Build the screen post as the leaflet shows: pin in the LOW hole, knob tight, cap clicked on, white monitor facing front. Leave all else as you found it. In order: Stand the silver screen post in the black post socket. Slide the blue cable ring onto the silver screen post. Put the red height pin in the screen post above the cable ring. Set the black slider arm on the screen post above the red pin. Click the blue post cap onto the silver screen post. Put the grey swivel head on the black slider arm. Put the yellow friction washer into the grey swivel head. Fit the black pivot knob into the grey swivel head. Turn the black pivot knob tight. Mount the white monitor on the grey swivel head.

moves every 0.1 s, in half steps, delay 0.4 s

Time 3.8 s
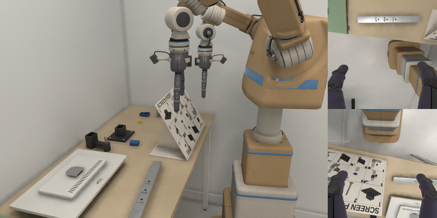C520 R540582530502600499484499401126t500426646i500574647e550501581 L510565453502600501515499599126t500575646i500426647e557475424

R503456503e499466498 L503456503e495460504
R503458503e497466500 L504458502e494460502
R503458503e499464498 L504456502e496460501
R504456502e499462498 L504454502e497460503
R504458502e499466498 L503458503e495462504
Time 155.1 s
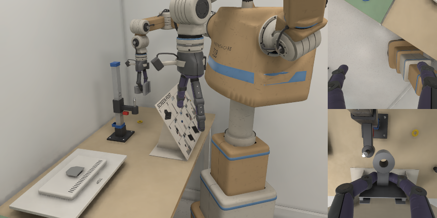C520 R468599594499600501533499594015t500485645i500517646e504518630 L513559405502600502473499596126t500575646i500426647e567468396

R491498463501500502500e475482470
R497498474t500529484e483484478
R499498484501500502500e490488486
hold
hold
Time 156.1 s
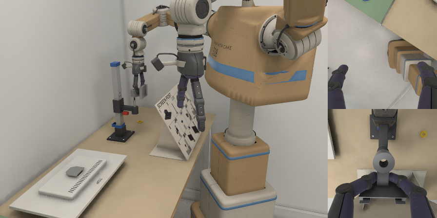C520 R464600584497600502533499594015t500485645i500517646e497512622 L513559404502600502473499596126t500575646i500426647e567468396

R502504501
R502506501
R502508499e497496497
R502508499
R504508499
R504508499
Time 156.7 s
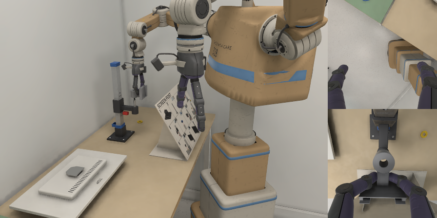C520 R464601584497600502533499594015t500485645i500517646e497512622 L513559404502600502473499596126t500575646i500426647e567468396

R502508499
R502506499
R502506499
R502506499
R502506499
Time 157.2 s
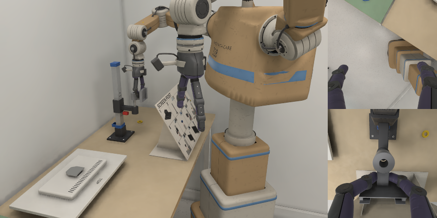C520 R464604584497600502533499594015t500485645i500517646e496513621 L513559404502600502473499596126t500575646i500426647e567468396

R504502499
R504500499
hold
R502496499
hold
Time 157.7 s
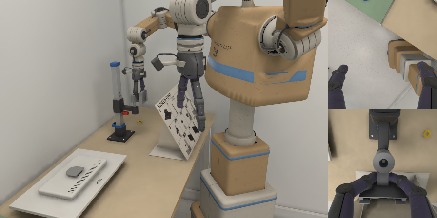C520 R464607584497600502533499594015t500485645i500517646e496514621 L513559404502600502473499596126t500575646i500426647e567468396

hold
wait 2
R502498499
R502502499i500456469
R502504499
R504506499
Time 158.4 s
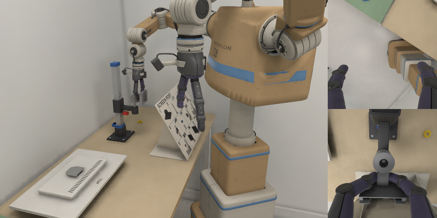C520 R464607584497600502533499594015t500485645i500517646e496515621 L513559404502600502473499596126t500575646i500426647e567468396

R504510499
R502512499
R502510501
R502510501
R504510501
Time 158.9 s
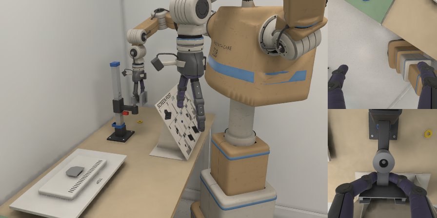C520 R464609584497600502533499594015t500485645i500516646e495515620 L513559404502600502473499596126t500575646i500426647e567468396

R504508499
R502506499
R504504499
hold
hold
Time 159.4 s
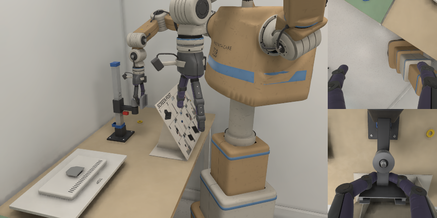C520 R464613584497600502533499594015t500485645i500516646e495517620 L513559404502600502473499596126t500575646i500426647e567468396

hold
R502498499t500515494i500475488
Rt500500501i500499500
Rt500498500i500502500
Rt500496500i500503500
Rt500490499i500509500
Rt500484500i500515500
Rt500488500i500511500
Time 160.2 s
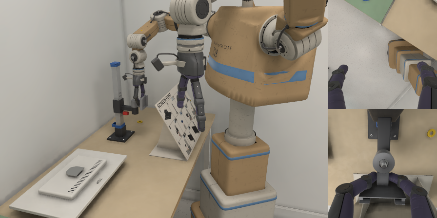C520 R464614584497600502533499594018t500483646i500518646e495518620 L513559404502600502473499596126t500575646i500426647e567468396

Rt500495500
Rt500499500
hold
hold
hold
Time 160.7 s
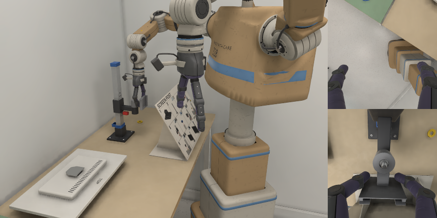C520 R464614584497600502533499594047t500468646i500532647e495518620 L513559404502600502473499596126t500575646i500426647e567468396

hold
hold
R502498501
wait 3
R502490499
R502482499
R502470499
R502458499
R502446501500502500500
R502444506500504500500
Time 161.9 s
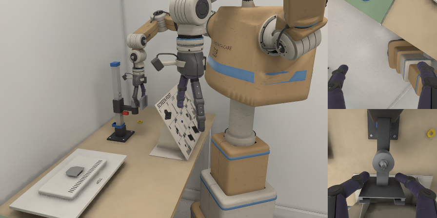C520 R464613584497600502533499594048t500468646i500532646e495518620 L513559404502600502473499596126t500575646i500426647e567468396

R501454518500510500500
R503466530500518500500
R506482544499524498500
R509496554499530498500
R511502561501534498500
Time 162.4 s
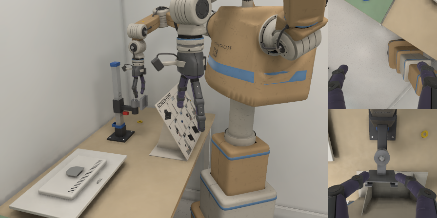C520 R464602585496600502535499594048t500468646i500532646e497513622 L513559404502600502473499596126t500575646i500426647e567468396

R511504559499536498500
R510504555499536498500
R507504554502536499500
R504506544502536499500
R502506537500538500500e510500507
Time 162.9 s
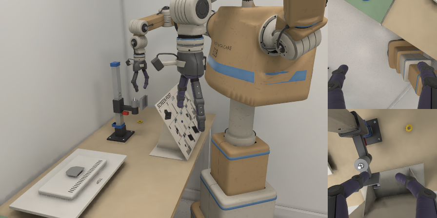C520 R465599597498600502556499583048t500468646i500532646e504514630 L513559404502600502473499596126t500575646i500426647e567468396

R499508527500536500500
R499508519501534502500
R500510515501536502500
R498510513500536500500
R496508514502536499500
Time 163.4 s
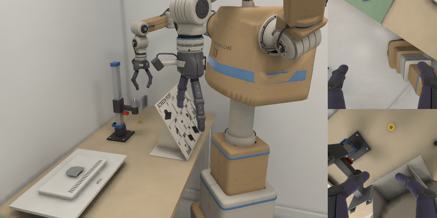C520 R467602612500600502583499555048t500468646i500532646e511516635 L513559405502600502473499596126t500575646i500426647e567468396

R496508514502536499500
R498508515501536502500
R498508515501536502500
R499510517500536500500
R496510516500536500500
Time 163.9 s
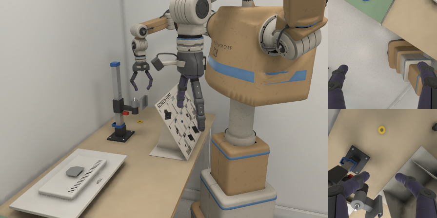C520 R466605616501600502596499528048t500468646i500532646e511517636 L513559405502600502473499596126t500575646i500426647e567468396

R498510513500536500500
R498508513501536502500
R498508513501536502500
R496508516500536500500
R496510516500536500500
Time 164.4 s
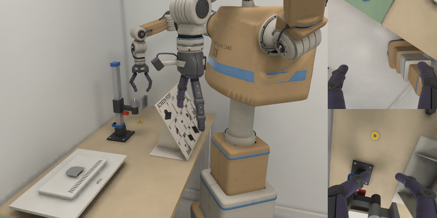C520 R464609621502600501599499489048t500468646i500532646e511519636 L513559405502600502473499596126t500575646i500426647e567468396

R496510514501534502500
R498510515502536499500
R497508518502538499500
R496510516501536502500
R496510514501536502500
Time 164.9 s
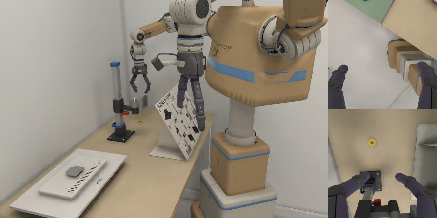C520 R463612625502600501591499459048t500468646i500532646e510521635 L513559405502600502473499596126t500575646i500426647e567468396

R498508515500536500500e488502493
R498508513500536500500e487500491
R498508513501536502500
R496510516501536502500
R498510515500536500500
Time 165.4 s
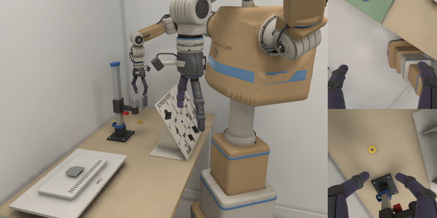C520 R462616630502600501572499430048t500468646i500532646e509523634 L513559405502600502473499596126t500575646i500426647e567468396

R498508513500534500500
R498508515501536502500
R498508515501536502500
R498506513500532500500
R499506511500526500500
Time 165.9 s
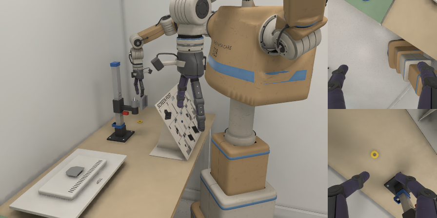C520 R460619634502600499544498410048t500468646i500532646e507524633 L513559405502600502473499596126t500575646i500426647e567468396

R500504506502518499500
R502500501502510499500
R502496499
R504496499501502502500
hold
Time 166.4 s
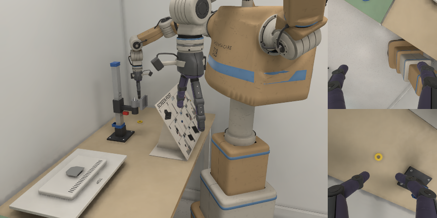C520 R459623638502600499514499401048t500468646i500532646e506526631 L513559405502600502473499596126t500575646i500426647e567468396

hold
R502496499
hold
Rt500498501i500502501
Rt500488504i500512503
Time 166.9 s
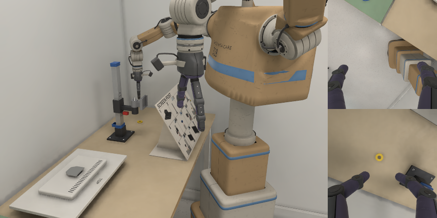C520 R459623638502600499509499400048t500468646i500532646e506527631 L513559405502600502473499596126t500575646i500426647e567468396

Rt500475504i500527503
Rt500465500i500535500
Ri500529497
Rt500483496
Rt500492497
Rt500496498
Rt500500499
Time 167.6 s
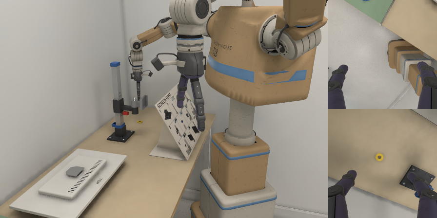C520 R459623638502600499509499400111t500435649i500563650e506527631 L513559405502600502473499596126t500575646i500426647e567468396

R503502497t500501500 L504502499
R503514497e496530495 L504516499e494518502
R501530498e499556496 L504532499e494534502
R504542499e499566496 L504544499e494544500
R504546499e498562494 L501546498e494544500
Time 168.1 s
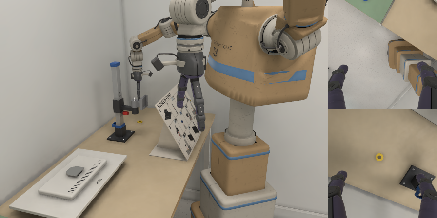C520 R459623638502600499509499400126t500425646i500574647e506527631 L513559405502600502473499596126t500575646i500426647e567468396

R504542499e496558495 L503544497e494544500
R503534497e499554496 L504538499e496540501
R503522497e499548498 L504526499e499534504
R504508499e499534498 Le500520506
R504498499
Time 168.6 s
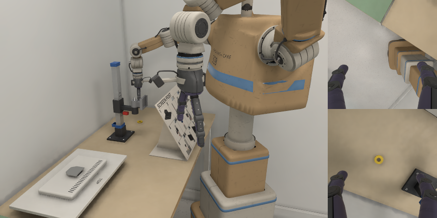C520 R459633638502600499509499400126t500425646i500574647e506540631 L513568405502600502473499596126t500575646i500426647e566476395

hold
hold
hold
R502500499t500507500i500493500
R502502499t500513500i500488500
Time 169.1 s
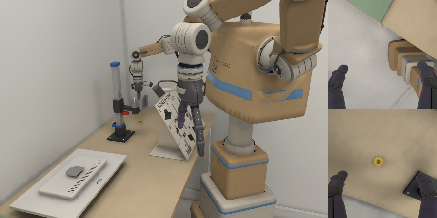C520 R459638638502600499509499400126t500425646i500574647e507550631 L513574405502600502473499596126t500575646i500426647e567483396

R504504499t500512500i500489499
R504508499t500509500i500490499
R502512501t500506500i500489500
R501514502t500505500i500488500
R502512501t500505500i500488500
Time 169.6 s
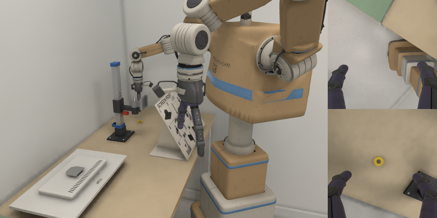C520 R459639638502600499509499400117t500433646i500566647e507550631 L513574404502600502473499596126t500575646i500426647e567483396

R502512501500500500500t500506500i500489496
R502514499t500508500i500488491
R502514499t500508500i500487485
R502514501t500508497i500489488
R501514502t500508493i500497493
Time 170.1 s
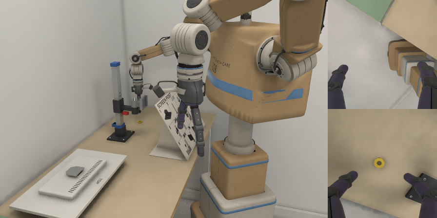C520 R459644639502600499509499400084t500446646i500547647e506552630 L513574404502600502473499596126t500575646i500426647e567483396

R502514501t500508490i500498498
R504514501t500512487
R502514501t500512495i500491497
R501514502t500498502i500499500
R502514501t500497499
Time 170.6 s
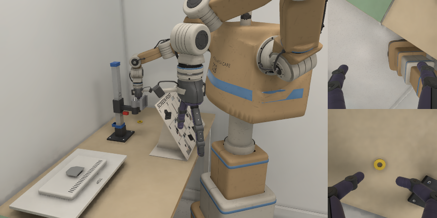C520 R458648640502600499509499400055t500460641i500531631e504555627 L513574404502600502473499596126t500575646i500426647e567483396

R502514501t500500495
R502514501500500500500t500504495
R502514499t500505499i500491497
R502512499t500510498i500482492
R502510499t500500499i500502500
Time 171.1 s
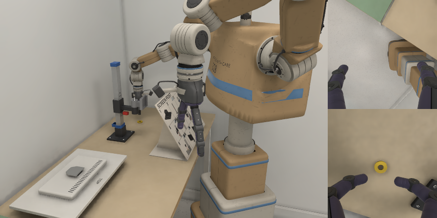C520 R458653641502600499509499400045t500466634i500528631e502558623 L513574404502600502473499596126t500575646i500426647e567483396

R504504499i500509503
R504500499
hold
hold
hold
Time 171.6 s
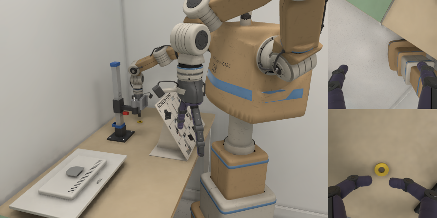C520 R458658641502600499509499400032t500473630i500522628e498562616 L513574404502600502473499596126t500575646i500426647e567483396

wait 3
R503500497e501504502 L502502499
R505514496e502516506 L502516499e494520502
R505526496e501528504 L504530499e494532502
R503528497e499532502 L504532499e496534501
R503520497e498526501 L503522497e496528501
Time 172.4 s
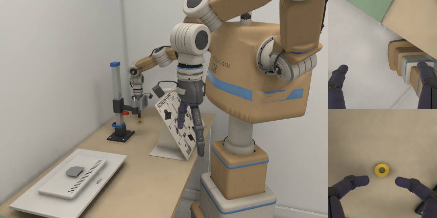C520 R458658641502600499509499400042t500470630i500529631e497563615 L513574404502600502473499596126t500575646i500426647e567483396

R504506499e498512499
L504500499
hold
R505496496
hold
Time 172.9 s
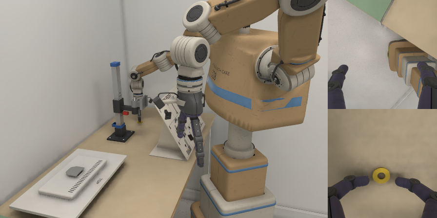C520 R458665641502600499509499400042t500470630i500529631e498569617 L513581404502600502473499596126t500575646i500426647e567490396

hold
R505500496
R505504496
R503504497
R503502497500498500500
